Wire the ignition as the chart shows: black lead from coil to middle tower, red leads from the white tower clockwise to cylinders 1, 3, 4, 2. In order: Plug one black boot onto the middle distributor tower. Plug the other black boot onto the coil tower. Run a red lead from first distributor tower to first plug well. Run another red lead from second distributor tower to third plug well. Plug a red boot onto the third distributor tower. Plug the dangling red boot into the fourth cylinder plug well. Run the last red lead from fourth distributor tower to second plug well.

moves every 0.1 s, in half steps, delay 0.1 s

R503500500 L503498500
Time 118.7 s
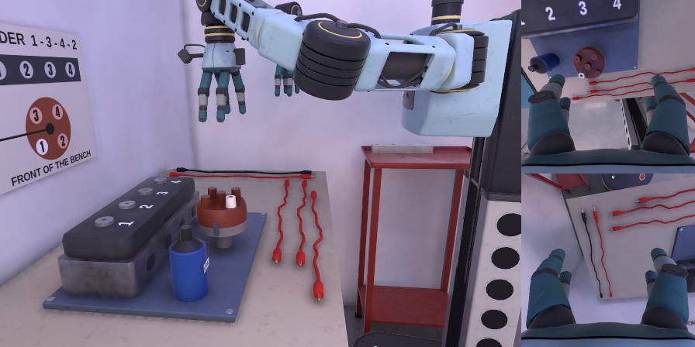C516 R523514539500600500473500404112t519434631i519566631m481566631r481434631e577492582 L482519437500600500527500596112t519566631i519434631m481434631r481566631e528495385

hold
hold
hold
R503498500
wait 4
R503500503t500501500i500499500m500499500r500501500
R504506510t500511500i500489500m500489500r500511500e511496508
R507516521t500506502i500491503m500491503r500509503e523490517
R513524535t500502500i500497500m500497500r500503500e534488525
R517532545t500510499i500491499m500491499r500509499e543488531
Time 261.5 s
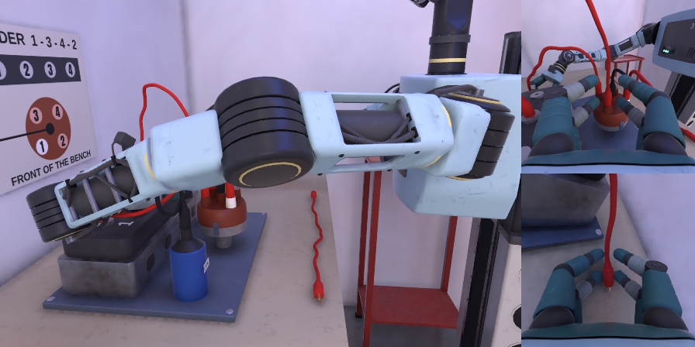C516 R436581489429557459430446547009t519489631i519514631m481516632r481485632e552551518 L466542407558501581581500442025t519521631i519479631m481479631r481521631e503514340

Rt500505500i500496500m500500499r500500499
Rt500505500i500496500
Rt500506500i500495500m500499500
Rt500507499i500494500
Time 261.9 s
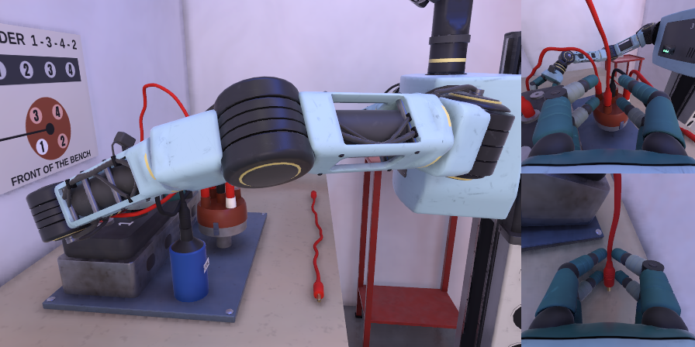C516 R436581489429557459430446547005t519492632i519512632m481517631r481485631e552551518 L466542407558501581581500442025t519521631i519479631m481479631r481521631e503514340

Rt500503499i500493499
Rt500507496i500491496m500493497r500506498
Rt500512494i500485493m500486495r500513496
Rt500516492i500480490m500482493r500517493
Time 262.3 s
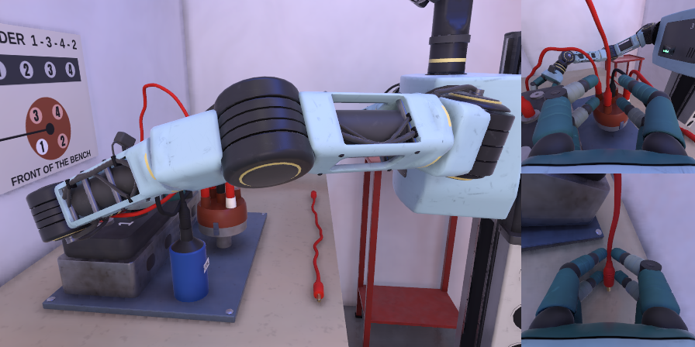C516 R436581489429557459430446547004t519492633i519512632m481516631r481486631e552551518 L466542407558501581581500442025t519521631i519479631m481479631r481521631e503514340

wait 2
R503496500
R503490500 L503500500
R503484500e497490497 Le494500511
R503474500e497480497 Le494496514
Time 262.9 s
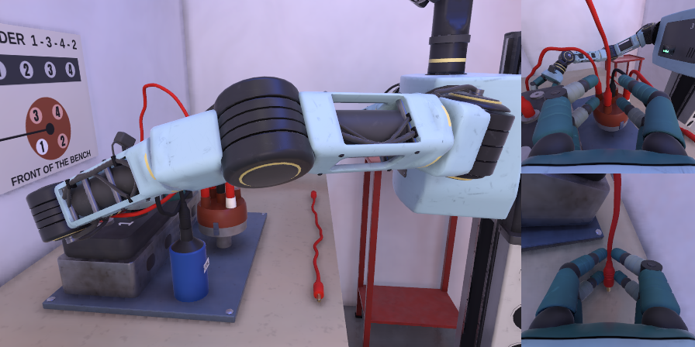C516 R436581489429557459430446547004t519492632i519511632m481515631r481487631e552551518 L466542407558501581581500442025t519521631i519479631m481479631r481521631e503514340

R503466500e499468496 L503500500e493490516
R504458499e499458496 Le492486517
R503452500e499452496 Le492484520
R501446499e497448497 Le492484523
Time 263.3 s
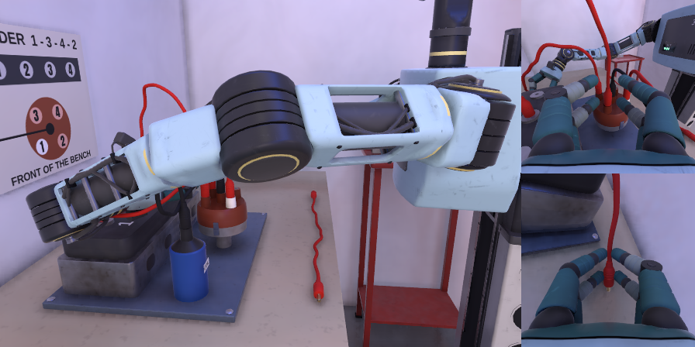C516 R436575489429557459430446547004t519492632i519511632m481515631r481487631e552546518 L466542407558501581581500442025t519521631i519479631m481479631r481521631e502512342

R501444499e497448497 Le492486523
R503442500e497446497 Le493486524
R503442500e497444497 Le495486526
R503444500e497444497 Le495486526
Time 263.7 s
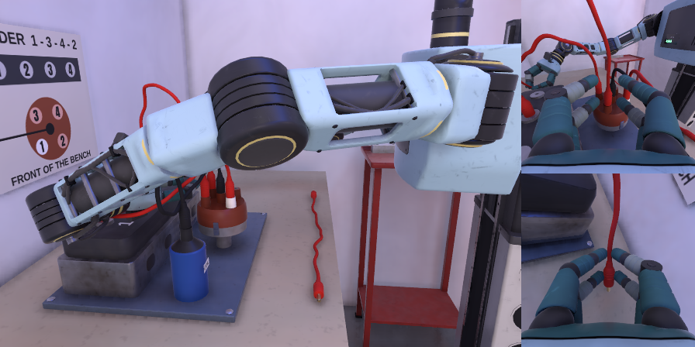C516 R436568489429557459430446547004t519492632i519511632m481515631r481487631e552540519 L466543407558501581581500442025t519521631i519479631m481479631r481521631e501509344

R503448500e497446497 Le496490527
R503454500e497450494 Le497492528
R503460500e497458494 L504498499e497494525
R503468500 L506496500
